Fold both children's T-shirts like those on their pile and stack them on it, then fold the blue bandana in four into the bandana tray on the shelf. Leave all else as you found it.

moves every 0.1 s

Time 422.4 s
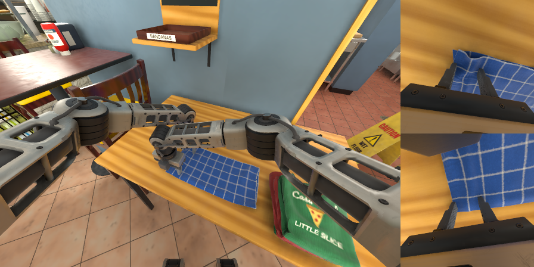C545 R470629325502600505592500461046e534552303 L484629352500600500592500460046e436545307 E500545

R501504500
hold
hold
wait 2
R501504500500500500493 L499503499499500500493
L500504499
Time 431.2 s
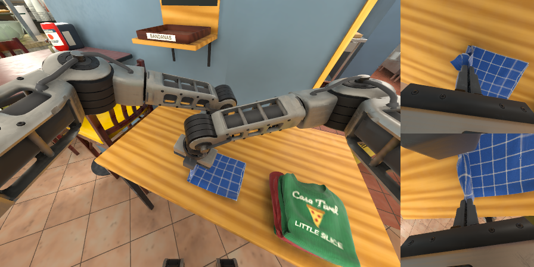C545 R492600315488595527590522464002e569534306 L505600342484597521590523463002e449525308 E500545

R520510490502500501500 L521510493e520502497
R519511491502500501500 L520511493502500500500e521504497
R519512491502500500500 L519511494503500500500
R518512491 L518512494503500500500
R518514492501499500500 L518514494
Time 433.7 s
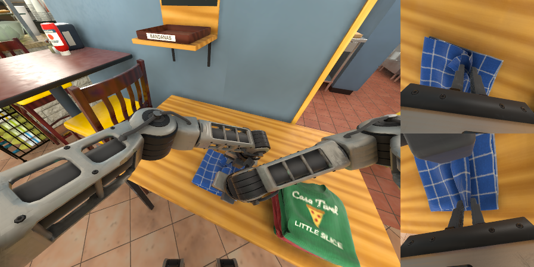C545 R518624304489593534591524465016e591547295 L530625332485595528590524464014e474547299 E500545

R501497499499500497500 L501497499499501496500
R502498499498500497512 L501497498499501496512
R502498500498501496500 L500498499498500496500
R501498500498501495528 L501498499498500496523
R501498500498501495500 L501498499498501496500
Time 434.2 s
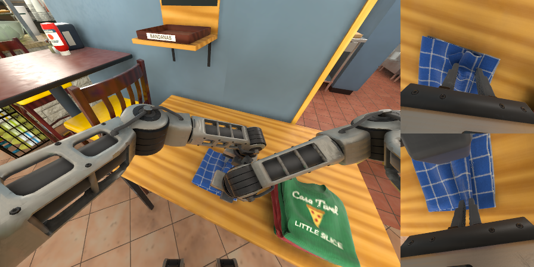C545 R519623303496595531592516463009e588546297 L531623331493596526591517463037e470546301 E500545

R501498500498501495540 L501498499498501495516
R501499500498501495540 L501498499498501495500
R500499500498500496540 L500499499498500495516
R500499500498500496521 L501499500498500495500
R500499500498501496500 L500500500498501496500
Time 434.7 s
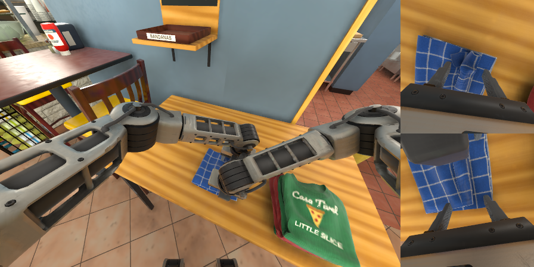C545 R519622303504596527592507462070e584545300 L532623331502597522592507461069e464545303 E500545

R500500500499501497500 L500500500498501498500
L499500500499500499500
R500500500 L500500500
hold
R499500501 L500501500
R497503503498500498500 L496504502498500499500
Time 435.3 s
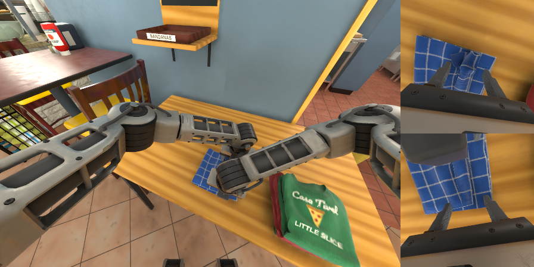C545 R519622304506596527592505461070e582545301 L531623331504598521592505461069e463546304 E500545

R495506505496500497500 L493507505496500497500
R495507505495501496500 L493508506495500496500
R496506503495501496500 L496507505495501496500
R498505501495500497500 L498505502495501496500
R499504500496500497497 L499503500495500496497
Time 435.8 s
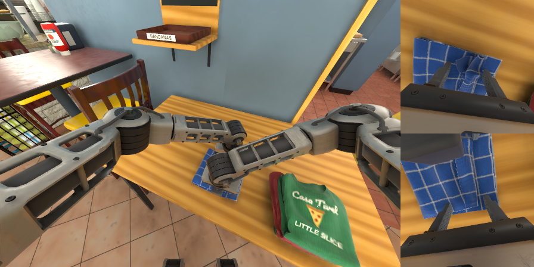C545 R517625305512597518592496461070e577546302 L529626333510599512592496460069e459549304 E500545

R502502499497501498500 L501502499497500498507
R504501498499500499493 L504501498499500500496
R508500497500500500500 L508500497
R510500497500500500496 L510500496500500500497
R511500496 L511500496
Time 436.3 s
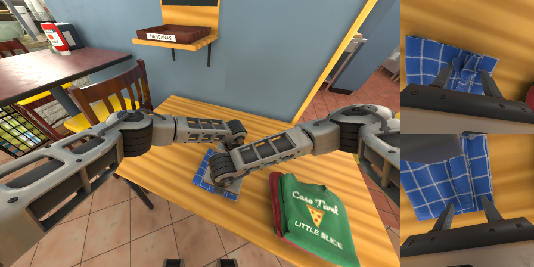C545 R520626304514598516592493460059e579546302 L531627332512599510592493460059e461550303 E500545

R510501496500500500496 L511500496500500500495
R510500496 L510500496
R510500495500500500495 L510500495500500500495
R510500495 L509500495
R510500495500500500495 L509500496501500500495
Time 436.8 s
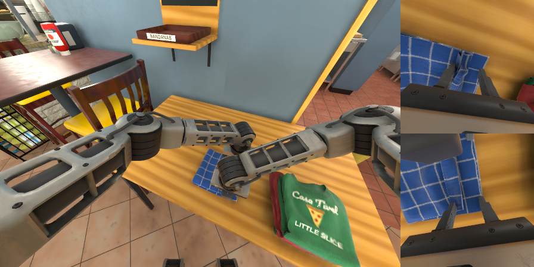C545 R525626302514598516592493460050e584545300 L537627329512599510592493460049e466550302 E500545

R510500496 L509500496
R510500496500500500494 L510500496500500500496
R510500496 L511501496
R510500496500500500497 L511501496500500500497
R511500495 L511500495
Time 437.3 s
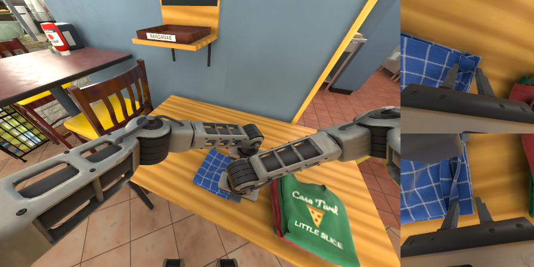C545 R531626300514598516592493460036e589544297 L543627327511599510592493460038e471551299 E500545

R512499494 L512499495500500500497
R511498495 L512498495
R510497497 L510497496
R507496498 L506496497
R503494499500500500503 L503494498
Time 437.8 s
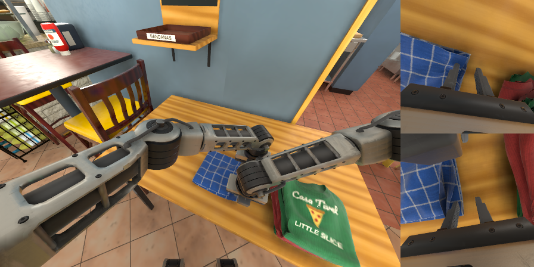C545 R536625297514598516592493460036e594543294 L548626325511599510592493460035e476551297 E500545

R502489499 L501489499
R502485499500500499495 L500485500
R501481499 L501481500
R500481499 L501481499
R500488500 L501487499
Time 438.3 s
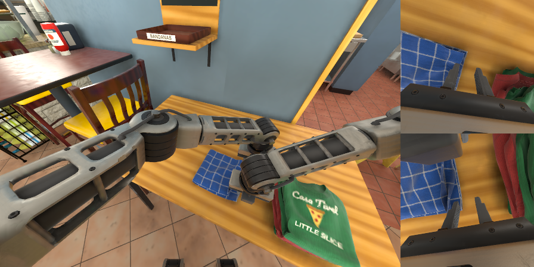C545 R537617297515598516592493461034e596538294 L548618325511599510592494460035e475546299 E500545

R500496500
hold
R500500500
R498500501500500501488 L498500501500500500504
R490499505498500503500 L493499504
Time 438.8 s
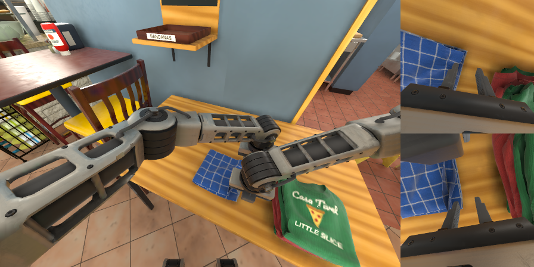C545 R536615297514598516592494460034e596538294 L548616325511599510592494460039e475546299 E500545

R482499509497500504477 L487498509500500500504
R478499510496500505500 L484497510499500501500
R478499509496500505466 L484498510499500501503
R479499508496500505500 L485499509
R480501508497500504500 L485500509500500501500
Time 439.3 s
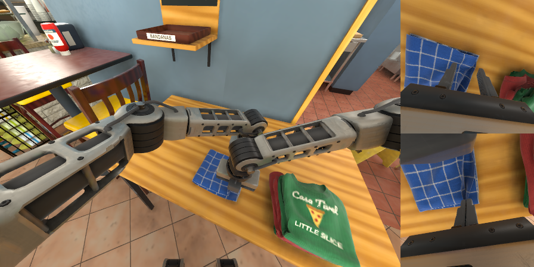C545 R525615302505599509592499461000e591538297 L540615330510599509592494460046e468545302 E500545

R481503508498500503500 L485500509500501502500
R482506508 L486500508499501502500
R482509507 L486500508
R484510506 L486500509499501501500
R490511504 L487501508
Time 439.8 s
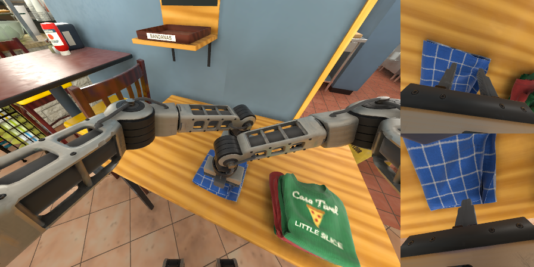C545 R516619306504600507592500461000e583542301 L532615335508599508591496459046e463544304 E500545

R496512501 L487501507500501502500
R499513500 L487501506500501502500
R501513500 L487500507
R502511500 L488500506499501501500
R503507499 L490499505499501502500
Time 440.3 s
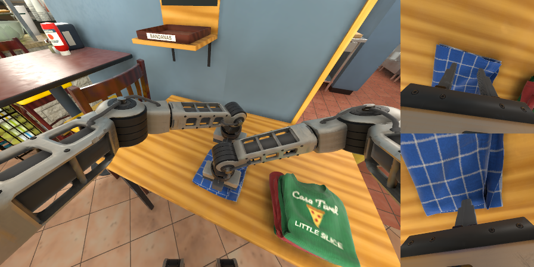C545 R515625306503600507592500461000e581545301 L525616338506600507590498457046e459544305 E500545

R505504498 L491500505
R507503497 L492501505500501501500
R510502496 L493501504
R512501494 L493501503
R513501494 L493501503499501501500
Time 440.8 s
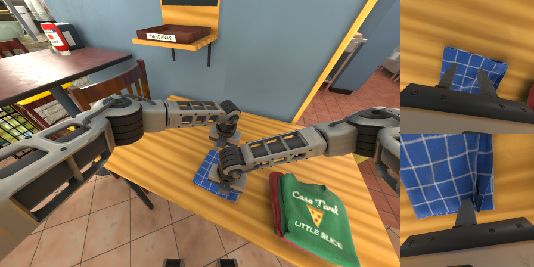C545 R520627304503600507592500461000e585546299 L521616340504600507590499456046e456543306 E500545

R513501495e509496496 L493501503
R513501496 L494500503
R512501495 L494500503500501501500
R512500495 L495500503
R511500495 L495501502
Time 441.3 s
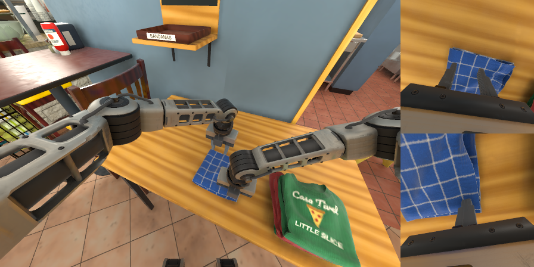C545 R527627301503600508592500460000e591544296 L518616342503600506589500455046e455543306 E500545

R510500496 L495501502499500500500
R509500496 L495501502499501500500
R507498497 L496501502
R504495498 L497501502
R503490499 L497501501
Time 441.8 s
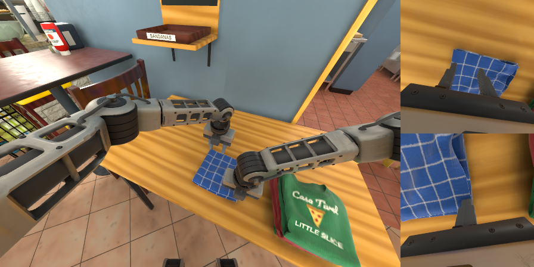C545 R531625299503600508592500461000e595543294 L516616343503600505589500454046e453544306 E500545

R503485499 L497501501
R503482499 L498501501
R502482500 L498502501
R501488499
hold
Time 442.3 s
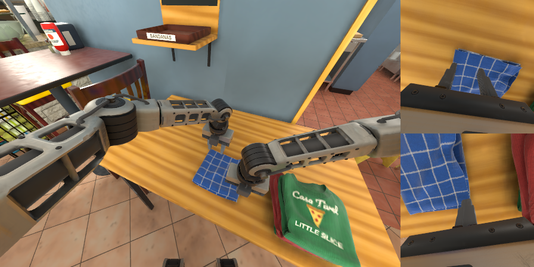C545 R532617299503600508592500461000e598538293 L515617343503600505589500454046e452544306 E500545

hold
hold
R491498504500500500514
R483497509 L500500500500500501503
R478497512 L499500501
R476497512500500500511 L499501501500500500494
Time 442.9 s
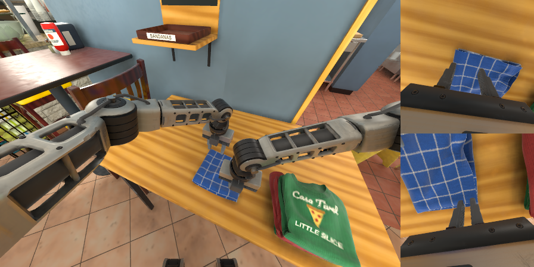C545 R526617302503600507592500460014e592539296 L515617343502600505589501454049e453544306 E500545

R474497512 L499501500
R472497513500500500509 L499502500
R472498513 L498502500
R472500514500500501504 L498502500499500500500
R470502515499502501500 L498502501498500501500
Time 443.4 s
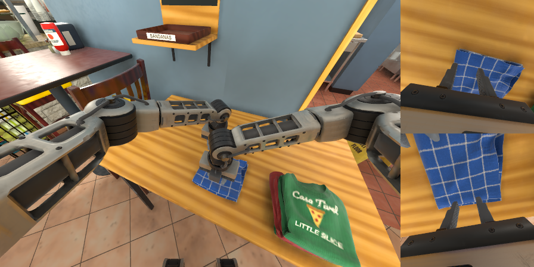C545 R511616309503600507592500460038e578540303 L514618343502600504589500454043e452544306 E500545

R469504516498504501503 L498502501498500501500
R471506513498504501500 L497502500498500501500
R476508510498504502500 L497503500498501501500
R486511506 L499507500498501501500
R495514503499501501500 L500511500
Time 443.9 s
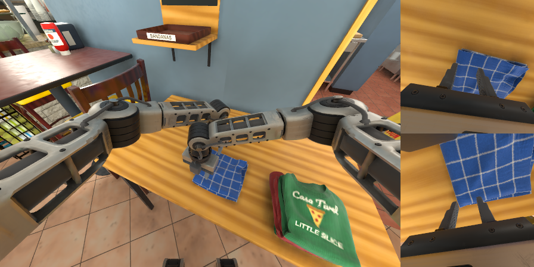C545 R498619315502600503589500454041e566544306 L513620344500600500588500453043e454546306 E500545

R500516501 L500515499
R501517500500501500504e497506499 L500517500
R501515500 L500515500
R501512500500500500497 L500512500
R500509500 L500509501
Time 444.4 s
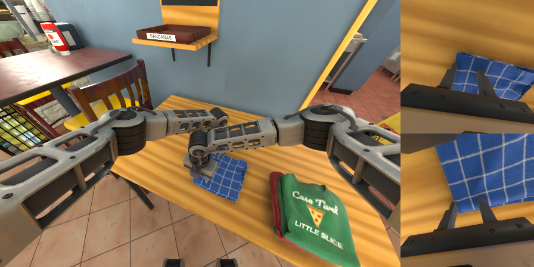C545 R498628316502600502589500454042e564548305 L513628344500600500588500453043e457550304 E500545

R500507500 L500507500
R500504500 L500504500500500500497
L499504500500500500490
L499504500499500501504
L498504500499500501509
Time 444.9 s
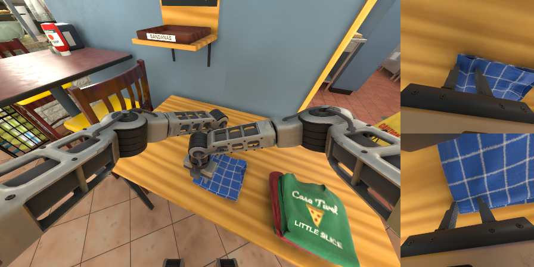C545 R498629316501600503589500454042e564549305 L513629344500600500588500453033e457551304 E500545

hold
L499504500
hold
hold
R501504499500500500494 L499504500500499501494
hold
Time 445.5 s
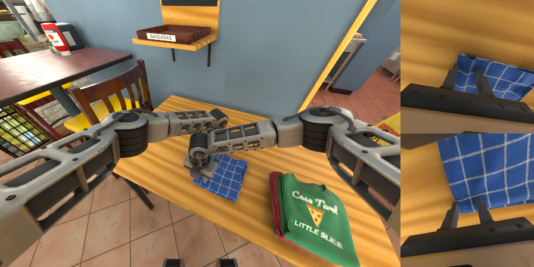C545 R498629316501600503589501454036e564549305 L513629344501600500589500454036e457551304 E500545

L499504500500500501500
hold
R502503500499500499496 L499504500500500501496
hold
hold
hold
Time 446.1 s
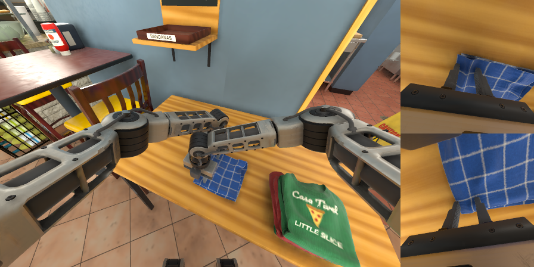C545 R498629316501600503589501454033e564549305 L513629344500600500588500453033e458551304 E500545

R502503499500500499495 L499503500500500501495
hold
hold
hold
R502503499499500499496 L500504499499500500495
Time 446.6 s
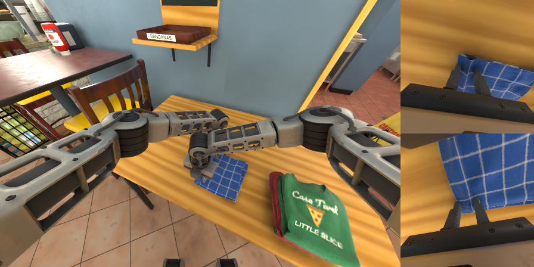C545 R498628316501600503589501454024e564549305 L513629344500600500588500453024e458551304 E500545

hold
hold
R502503499
R502503499500500499495 L500504499500500501496
R503503499
hold
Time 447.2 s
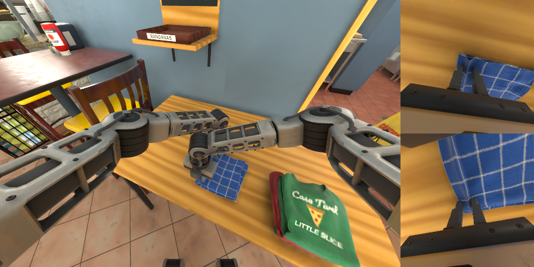C545 R498628316501600503589501454020e564549305 L513629344500600500588500453020e458551304 E500545

hold
R502503500499500499496 L500504499499500500495
R502503499
L501504498
R503503499500500500495 L501504498500500500495
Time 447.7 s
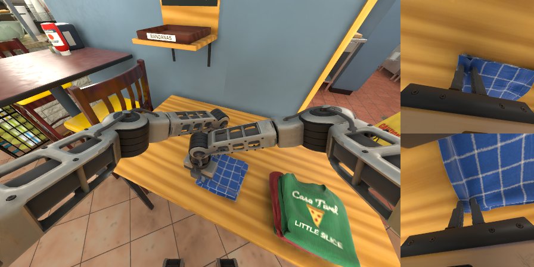C545 R498628316501600503589500454016e565549305 L513629344500600500589500454016e458551304 E500545

hold
R502504499
hold
R502503499499500499497 L501504499499500500497
R502503499499500499497 L501504498499500500497
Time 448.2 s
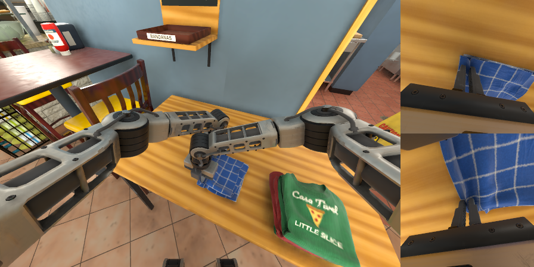C545 R498629316501600503589501454008e565549305 L513629344500600501589500454008e458551304 E500545

hold
hold
R502504499500500499497 L501504499499500500497
hold
L501504498499500500505
